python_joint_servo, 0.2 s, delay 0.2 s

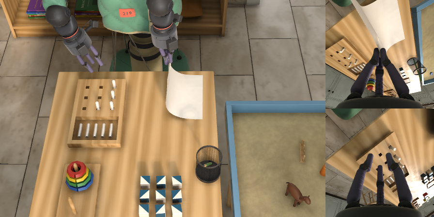R joints 4 26 24 93 0 37 -4, 524 -136 117, 0 34 -94, 0 94 34, 36. L joints -10 30 22 79 -29 57 27, 575 130 189, 0 7 -100, 0 100 7, 4. Torso joints 181. Camera 1702 172 1357, -62 -4 -79, -2 100 -3
right.servo_j([0.075, 0.455, 0.412, 1.615, 0.000, 0.653, -0.077])
right.gripper.move(0.036)
left.servo_j([-0.170, 0.517, 0.381, 1.380, -0.501, 1.002, 0.472])
left.gripper.move(0.004)
torso.move(0.181)

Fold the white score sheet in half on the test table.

right.servo_j([0.074, 0.455, 0.412, 1.615, -0.001, 0.653, -0.076])
left.servo_j([0.028, 0.492, 0.380, 1.421, -0.068, 0.841, 0.012])
left.gripper.move(0.007)
